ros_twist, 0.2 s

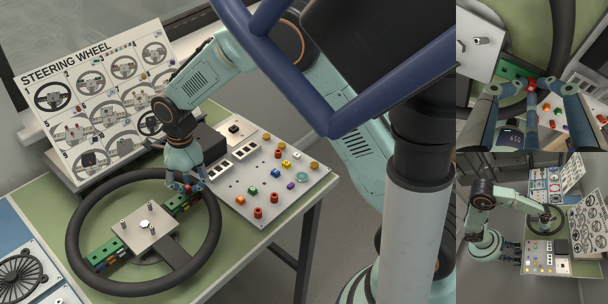R 477 58 71, 0 0 -100, -13 -99 0, 18, tips 0 -16 146, 15 9 146, -15 8 146. Base. Camera -84 494 823, 51 -53 -68, -75 -66 -5

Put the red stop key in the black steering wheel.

twist: {linear: {x: 0.000, y: 0.000, z: -0.008}, angular: {x: 0.00, y: 0.00, z: 0.00}}
gripper: {position: 0.003}
thumb: {thumb_x: 0.000, thumb_y: 0.000, thumb_z: 0.000}
index: {index_x: 0.000, index_y: 0.000, index_z: 0.000}
middle: {middle_x: 0.000, middle_y: 0.000, middle_z: 0.000}
cmd_vel: {linear: {x: 0.000, y: 0.000}, angular: {z: 0.00}}
